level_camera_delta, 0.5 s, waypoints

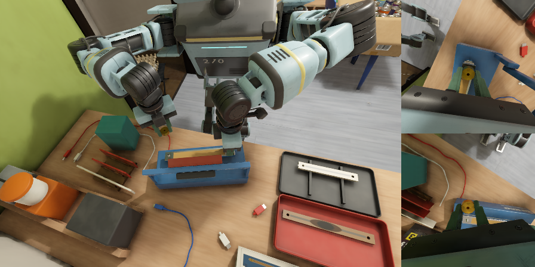R -178 494 356, 0 100 0, 91 0 41, 27. L 32 518 290, 0 100 0, 3 0 -100, 27. Camera 624, -9 82 56, 99 11 0

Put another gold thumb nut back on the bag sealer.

R500500500500500500490 L501504500500505500490
